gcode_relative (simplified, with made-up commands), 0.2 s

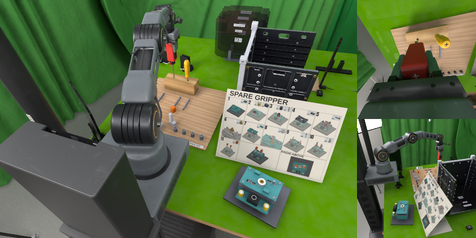R 700 181 267, 17 -1 -99, -6 -100 0, 42. Base. Camera -291 -300 851, 63 31 -71, 37 -93 -7

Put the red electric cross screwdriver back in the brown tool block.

G91 G1 X0.3 Y0.2 Z-4.2 A0.0 B0.0 C0.0 S32.2
